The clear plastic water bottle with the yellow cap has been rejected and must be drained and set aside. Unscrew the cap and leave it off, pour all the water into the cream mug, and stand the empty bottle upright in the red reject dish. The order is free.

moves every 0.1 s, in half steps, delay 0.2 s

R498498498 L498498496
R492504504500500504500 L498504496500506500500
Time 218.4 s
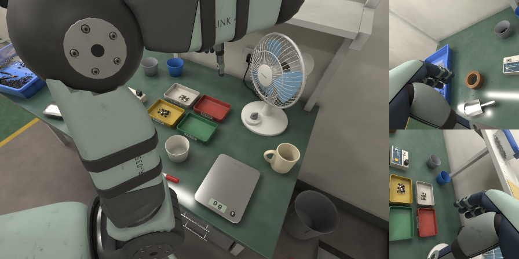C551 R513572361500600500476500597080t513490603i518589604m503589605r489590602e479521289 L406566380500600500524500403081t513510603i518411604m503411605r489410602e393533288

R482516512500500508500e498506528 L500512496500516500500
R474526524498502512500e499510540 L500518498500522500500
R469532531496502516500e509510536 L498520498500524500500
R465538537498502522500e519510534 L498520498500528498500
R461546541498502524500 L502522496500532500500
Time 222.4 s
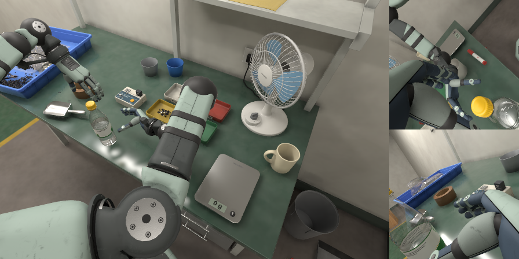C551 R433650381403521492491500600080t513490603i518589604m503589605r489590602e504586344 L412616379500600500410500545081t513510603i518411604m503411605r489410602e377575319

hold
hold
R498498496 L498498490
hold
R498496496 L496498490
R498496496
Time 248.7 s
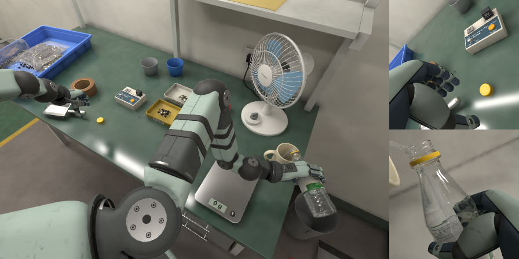C551 R592652322573566479569429515045t515510604i517568605m504569605r490571602e511586342 L395646391500600500499500400050t513492604i518429605m503429605r489429602e364563313

R498492498492500498500
R496492500492500498500
R496490502492500500500
R498490502492500500500
R498490500492500498500
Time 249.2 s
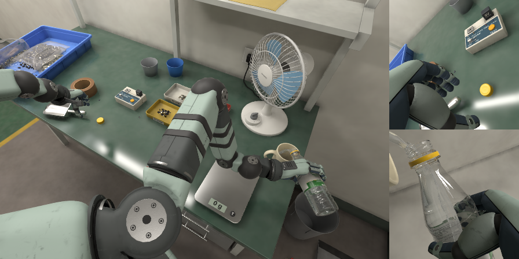C551 R591650322573563474568430521045t515510604i517568605m504569605r490571602e509585343 L395646391500600500499500400050t513492604i518429605m503429605r489429602e364563313

R498490500492500498500
R498490500492500498500
R498490500492500498500
R498490500492500498500
R498490500492500500500
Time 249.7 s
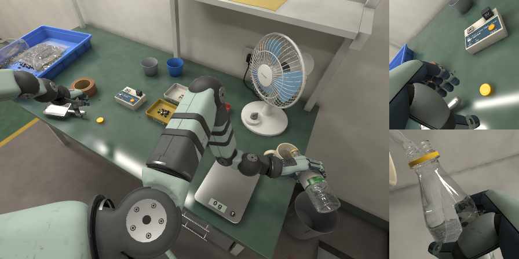C551 R591648323574560469567430526045t515510604i517568605m504569605r490571602e508585343 L395646391500600500499500400050t513492604i518429605m503429605r489429602e364563313

R498490500492500500500
R498490500492500498500
R498490502492500498500
R498490502490500498500
R496488504490500498500
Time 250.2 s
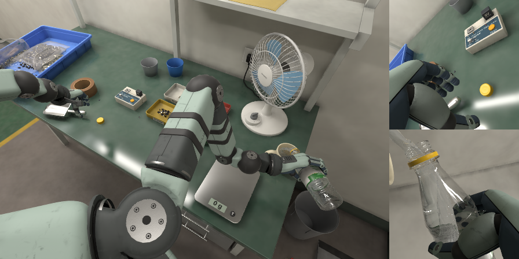C551 R591646323575556465566432532045t515510604i517568605m504569605r490571602e506584343 L395646391500600500499500400050t513492604i518429605m503429605r489429602e364563313

R498488504488500498500
R498488506486500498500
R498488506486500498500e498496500
R496486506486500498500e496496500
R496484506484500498500
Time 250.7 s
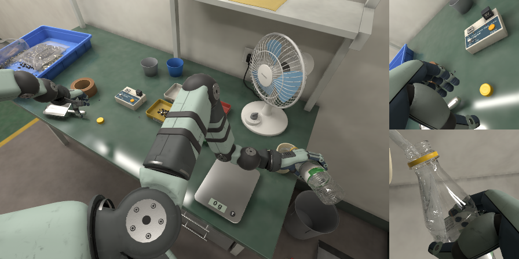C551 R591643325576550458565435540045t515510604i517568605m504569605r490571602e505584344 L395646391500600500499500400050t513492604i518429605m503429605r489429602e364563313

R496484506484500498500
R498486506484500498500
R498488506486500498500
R498488506486500498500
R498490504490500498500
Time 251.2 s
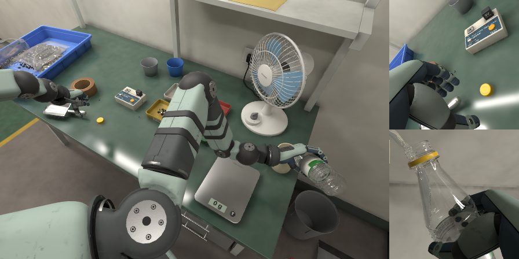C551 R591640327577542452563440549045t515510604i517568605m504569605r490571602e502583344 L395646391500600500499500400050t513492604i518429605m503429605r489429602e364563313

hold
hold
R498498498
hold
hold
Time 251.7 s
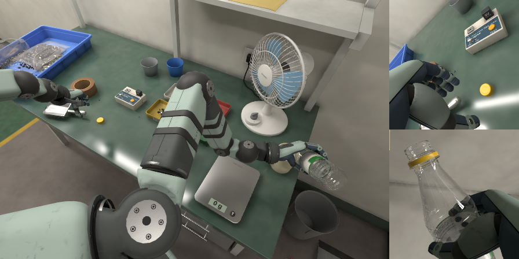C551 R591638328577539450563442552045t515510604i517568605m504569605r490571602e501583345 L395646391500600500499500400050t513492604i518429605m503429605r489429602e364563313

hold
hold
L498498498
hold
hold
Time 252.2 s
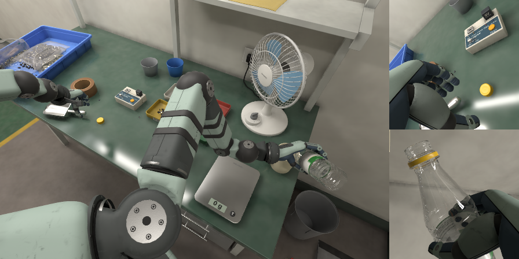C551 R590638328577539450563442552045t515510604i517568605m504569605r490571602e501583345 L395646391500600500499500400050t513492604i518429605m503429605r489429602e364563313

hold
hold
hold
hold
hold
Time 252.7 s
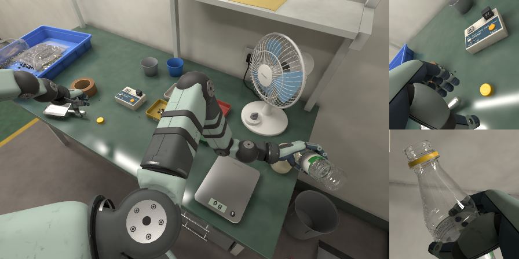C551 R590638328577539450563442552045t515510604i517568605m504569605r490571602e501583345 L395646391500600500499500400050t513492604i518429605m503429605r489429602e364563313

hold
hold
hold
hold
hold
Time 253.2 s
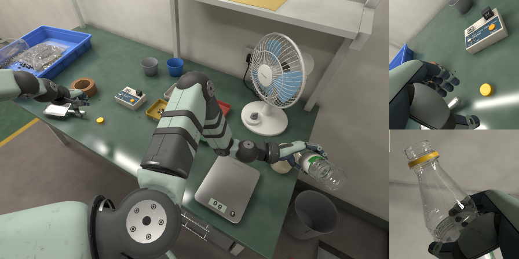C551 R590638328577539450563442552045t515510604i517568605m504569605r490571602e501583345 L395646391500600500499500400050t513492604i518429605m503429605r489429602e364563313

hold
hold
hold
hold
hold
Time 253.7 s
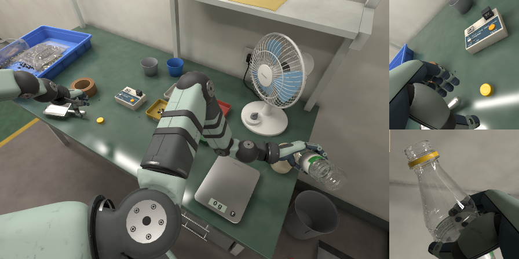C551 R590638328577539450563442552045t515510604i517568605m504569605r490571602e501583345 L395646391500600500499500400050t513492604i518429605m503429605r489429602e364563313

hold
hold
hold
hold
hold
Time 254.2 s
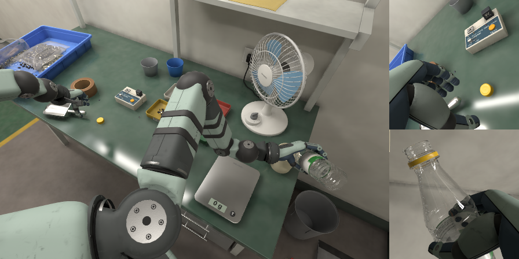C551 R590638328577539450563442552045t515510604i517568605m504569605r490571602e501583345 L395646391500600500499500400050t513492604i518429605m503429605r489429602e364563313

hold
hold
hold
R498502494508500500500
R500504490516500502500
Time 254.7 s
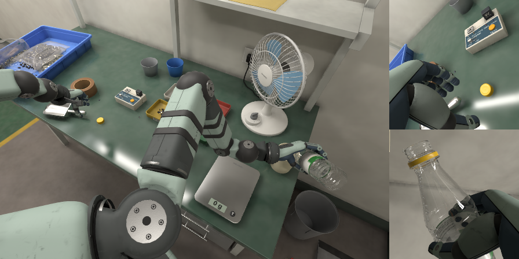C551 R590638328577539450563442552045t515510604i517568605m504569605r490571602e501583345 L395646391500600500499500400050t513492604i518429605m503429605r489429602e364563313

R500506486522500504500
R500506484528500504500
R500508482532500505500
R500510482534500507500
R500510482536498507500
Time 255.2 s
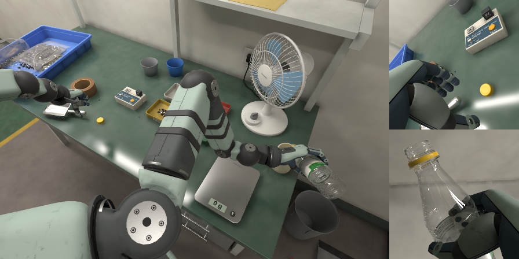C551 R591641325576551460565434538045t515510604i517568605m504569605r490571602e505581343 L395646391500600500499500400050t513492604i518429605m503429605r489429602e364563313

R498508482538498507500
R492506490536498509500
R482502502536496509500
R464492517534494511500
R449484533532492515500
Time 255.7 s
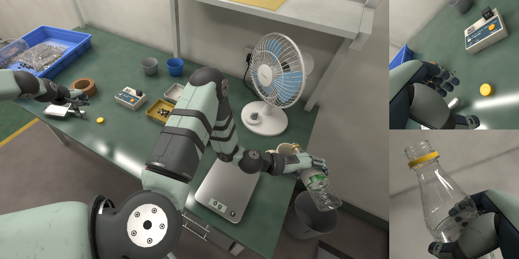C551 R589644324572567481570430516045t515510604i517568605m504569605r490571602e509576341 L395646391500600500499500400050t513492604i518429605m503429605r489429602e364563313

R439478549530490517500
R433476559530488517500 L498498498
R431472561530488517500
R429472561530488519500e472438474
R429474561530486519500e476444474
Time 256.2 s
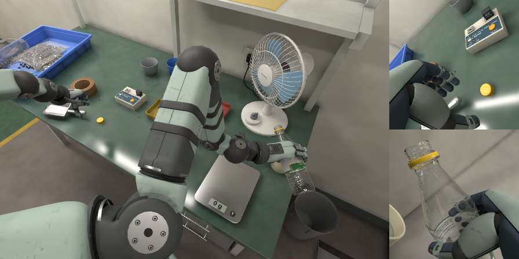C551 R575640337563578506577437505045t515510604i517568605m504569605r490571602e503564338 L395646391500600500499500400050t513492604i518429605m503429605r489429602e364563313

R431476561530486517500e476454478
R431480563530488517500
R431484565530488519500
R433488569530486519500
R439492571530486517500
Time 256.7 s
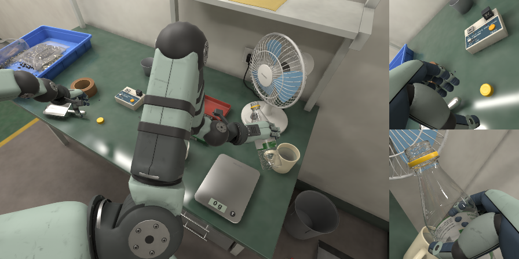C551 R554634357545581538588452499045t515510604i517568605m504569605r490571602e494548331 L395646391500600500499500400050t513492604i518429605m503429605r489429602e364563313

R447496573530486517500
R453500577530486519500
R459506579530486519500
R463510579530488517500
R467516581530488517500
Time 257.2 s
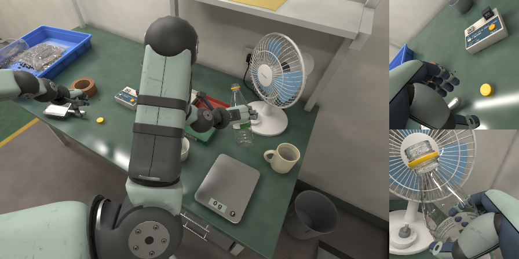C551 R540633377528574561594466499045t515510604i517568605m504569605r490571602e492547331 L395646391500600500499500400050t513492604i518429605m503429605r489429602e364563313

R469518585530486519500
R466518589530486519500
R466518589530486517500
R467520585530486517500
R469518579530488517500
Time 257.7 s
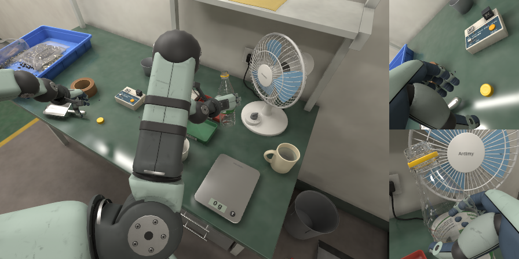C551 R530638404506555583598483504045t515510604i517568605m504569605r490571602e493558338 L395646391500600500499500400050t513492604i518429605m503429605r489429602e364563313

R471514572526490514500
R475512562522490512500
R479510550518492510500
R483508538514494508500
R490504520508496504500
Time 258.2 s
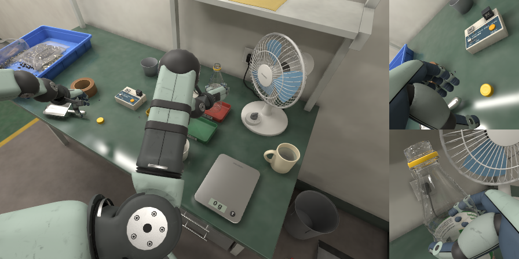C551 R523642422493536593599493510045t515510604i517568605m504569605r490571602e493568342 L395646391500600500499500400050t513492604i518429605m503429605r489429602e364563313

hold
hold
hold
hold
hold
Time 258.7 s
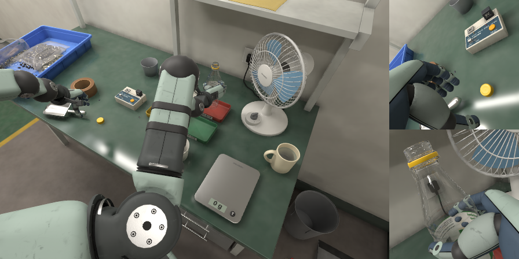C551 R521643426490532594599496512045t515510604i517568605m504569605r490571602e493572344 L395646391500600500499500400050t513492604i518429605m503429605r489429602e364562313

hold
hold
hold
hold
hold
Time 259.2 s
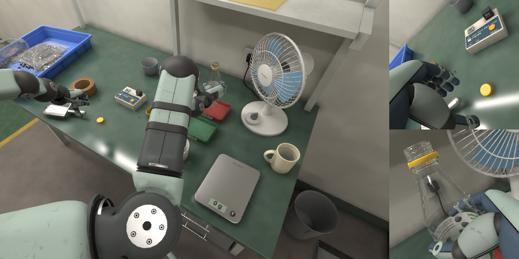C551 R521643426490532594599495512045t515510604i517568605m504569605r490571602e493572344 L395646391500600500499500400050t513492604i518429605m503429605r489429602e364563313

hold
hold
hold
hold
hold
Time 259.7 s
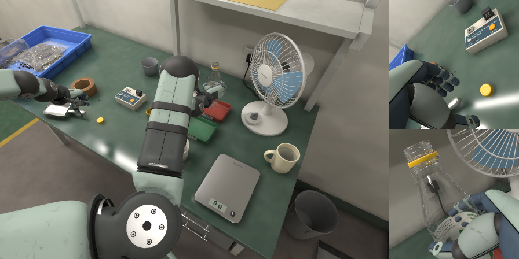C551 R521643426490532594599495512045t515510604i517568605m504569605r490571602e493572344 L395646391500600500499500400050t513492604i518429605m503429605r489429602e364563313

hold
hold
hold
hold
hold
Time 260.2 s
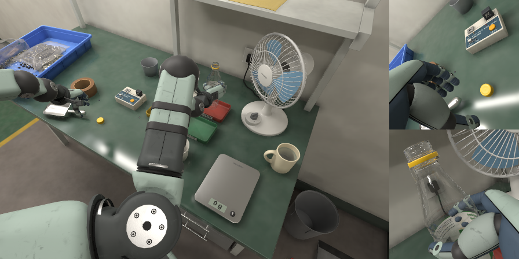C551 R521643426490532594599495512045t515510604i517568605m504569605r490571602e493572344 L395646391500600500499500400050t513492604i518429605m503429605r489429602e364563313

hold
hold
R500514498
R502528500502500500500
R502530500504498500500
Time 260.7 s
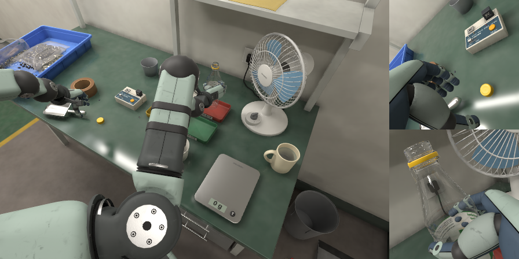C551 R521644426490532594599495512045t515510604i517568605m504569605r490571602e493573344 L395646391500600500499500400050t513492604i518429605m503429605r489429602e364562313

R500524500504498500500
R498518498
R498514496502500500500
R498512496
R498508498502500500500
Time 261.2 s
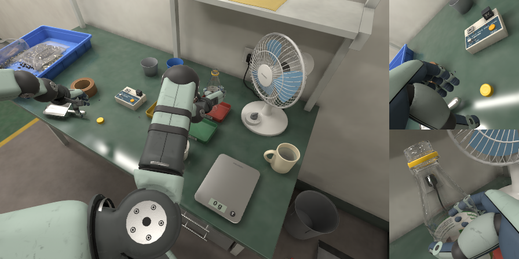C551 R522651427489530595599495513045t515510604i517568605m504569605r490571602e493581346 L395646391500600500499500400050t513492604i518429605m503429605r489429602e364563313

R498508498
R498506498
hold
R500498498
hold
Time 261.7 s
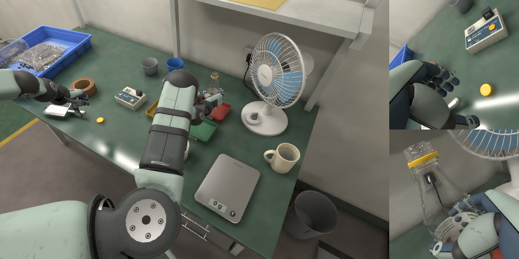C551 R521653427489529595599495513045t515510604i517568605m504569605r490571602e493583346 L395646391500600500499500400050t513492604i518429605m503429605r489429602e364563313

hold
hold
hold
hold
hold
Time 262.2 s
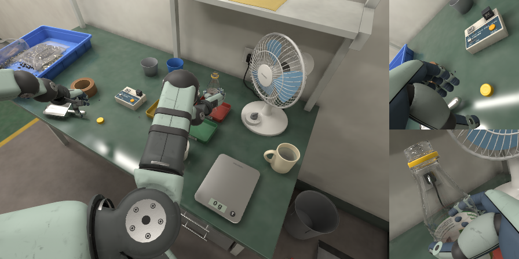C551 R522653427489529595599495513045t515510604i517568605m504569605r490571602e493583346 L395646391500600500499500400050t513492604i518429605m503429605r489429602e364563313

hold
hold
hold
R498498498
hold
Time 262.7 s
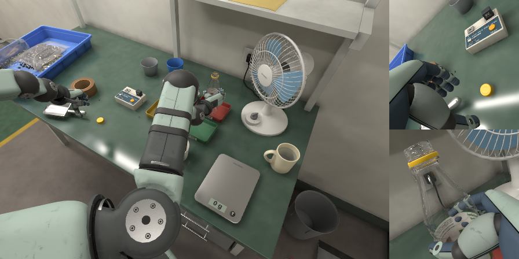C551 R522653427489529595599495513045t515510604i517568605m504569605r490571602e493583346 L395646391500600500499500400050t513492604i518429605m503429605r489429602e364563313

hold
hold
hold
hold
hold
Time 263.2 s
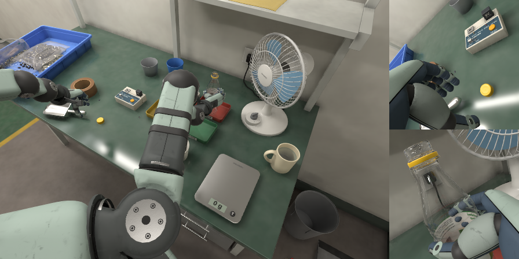C551 R522653427489529595599495513045t515510604i517568605m504569605r490571602e493583346 L395646391500600500499500400050t513492604i518429605m503429605r489429602e364563313

hold
hold
hold
hold
hold
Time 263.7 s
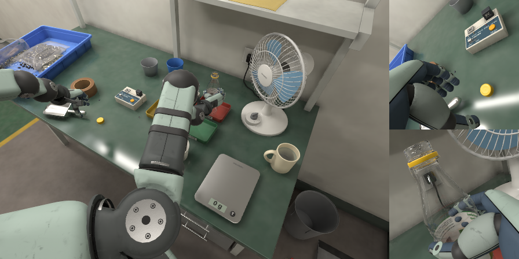C551 R521653427489529595599495513045t515510604i517568605m504569605r490571602e493583346 L395646391500600500499500400050t513492604i518429605m503429605r489429602e364563313

hold
hold
hold
hold
hold
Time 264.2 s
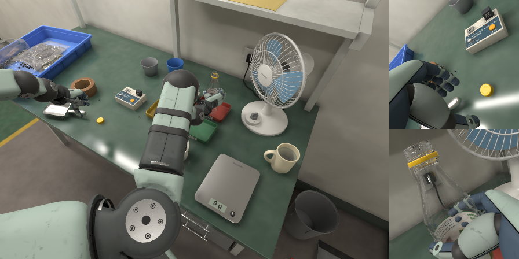C551 R521653427489529595599495513045t515510604i517568605m504569605r490571602e493583346 L395646391500600500499500400050t513492604i518429605m503429605r489429602e364563313

hold
hold
hold
hold
hold
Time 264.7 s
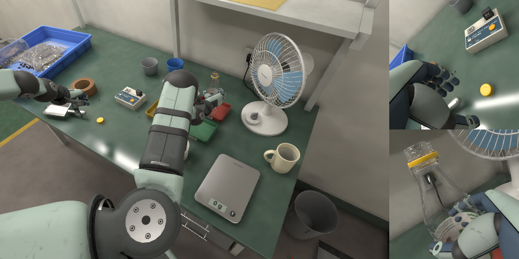C551 R521653427489529595599495513045t515510604i517568605m504569605r490571602e493583346 L395646391500600500499500400050t513492604i518429605m503429605r489429602e364563313

hold
hold
Rt501531492i500483497m500490498
Rt500512499i500493500m500496500r500498500
Rt500499500i500501500m500501500r500501500
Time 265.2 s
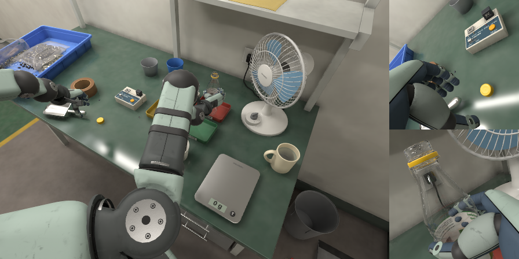C551 R521653427489529595599495513046t515510604i517568605m504569605r490571602e493583346 L395646391500600500499500400050t513492604i518429605m503429605r489429602e364563313

hold
Rt500501500m500501500r500501500
Rt500501500i499500500r500501500
Rt499500500i500502500m500502500r500503500
Rt499495500i500506500m500506500r500506500
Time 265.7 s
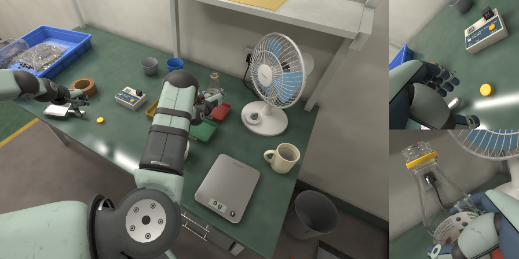C551 R522653427489529595599495513052t515506604i517571605m503572605r489573602e493583346 L395646391500600500499500400050t513492604i518429605m503429605r489429602e364563313

Rt498492500i500509500m500510500r500509500
Rt498489500i500511500m500511500r500510500
Rt499490500i500509500m500510500r500509500
Rt499491499i501508499m500509500r500507500
Ri500505499r500505499
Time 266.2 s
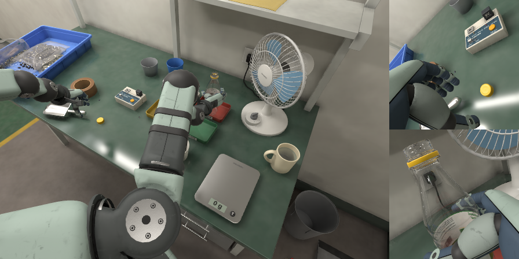C551 R522654427489529595599495513077t513495604i517584605m503584606r489585603e493583346 L395646391500600500499500400050t513492604i518429605m503429605r489429602e364563313

hold
Ri500501500
Rr500501500
hold
hold
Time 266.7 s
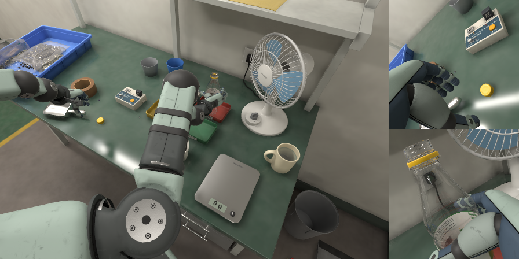C551 R522654427489529595599495513080t512490603i517589604m503590606r489590602e493583346 L395646391500600500499500400050t513492604i518429605m503429605r489429602e364563313

R498498494
R500494480
R503490462
R505482444
R505476432e516468490
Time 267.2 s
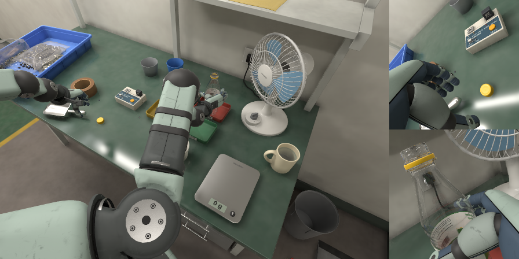C551 R522653424489529595599495513080t512489603i518589604m503590606r489590602e494582346 L395646391500600500499500400050t513492604i518429605m503429605r489429602e364563313

R505458424e520454484
R505440420e528442476
R507424424
R509418428
R509424434
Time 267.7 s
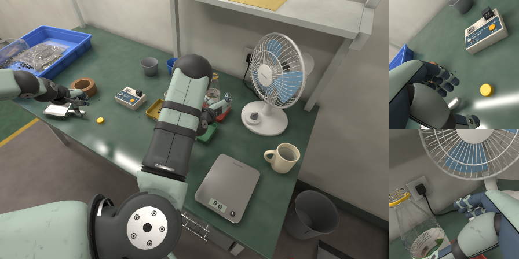C551 R524640404489529595599495513080t512489603i518589604m503590606r489590602e502566340 L395646391500600500499500400050t513492604i518429605m503429605r489429602e364563313

R505434442
R505448454
R503460466
R500476480
hold
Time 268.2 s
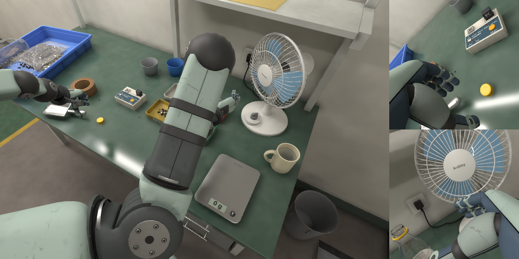C551 R526625390489529595599495513080t512489603i518589604m503590606r489590602e508552329 L395646391500600500499500400050t513492604i518429605m503429605r489429602e364563313

R498498496
hold
hold
R498498498
hold
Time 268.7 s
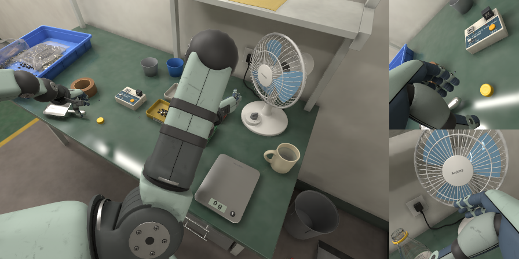C551 R526624389489529595599495513080t512489603i518589604m503590606r489590602e508551329 L395646391500600500499500400050t513492604i518429605m503429605r489429602e364563313

hold
hold
hold
hold
hold
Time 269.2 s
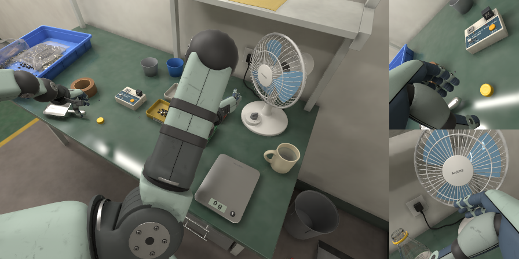C551 R526624389489529595599495513080t512489603i518589604m503590606r489590602e508551329 L395646391500600500499500400050t513492604i518429605m503429605r489429602e364563313

hold
hold
hold
hold
hold
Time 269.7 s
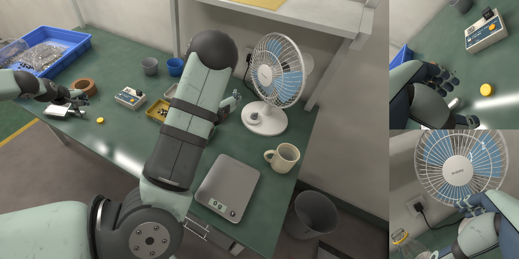C551 R526624389489529595599495513080t512489603i518589604m503590606r489590602e508551329 L395646391500600500499500400050t513492604i518429605m503429605r489429602e364563313

hold
hold
hold
hold
hold
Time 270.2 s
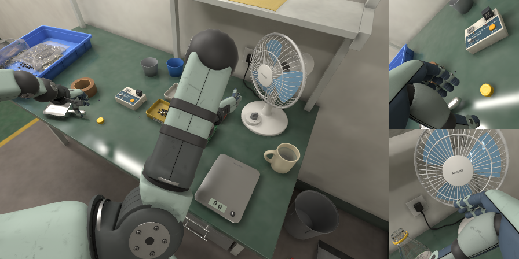C551 R526624389489529595599495513080t512489603i518589604m503590606r489590602e508551329 L395646391500600500499500400050t513492604i518429605m503429605r489429602e364563313

hold
hold
hold
hold
hold
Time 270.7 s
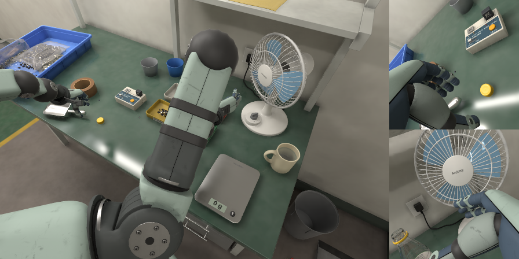C551 R526624389489529595599495513080t512489603i518589604m503590606r489590602e508551329 L395646391500600500499500400050t513492604i518429605m503429605r489429602e364563313

hold
hold
hold
hold
hold
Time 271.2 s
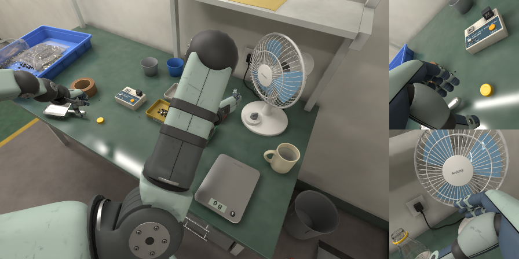C551 R526624389489529595599495513080t512489603i518589604m503590606r489590602e508551329 L395646391500600500499500400050t513492604i518429605m503429605r489429602e364563313

done
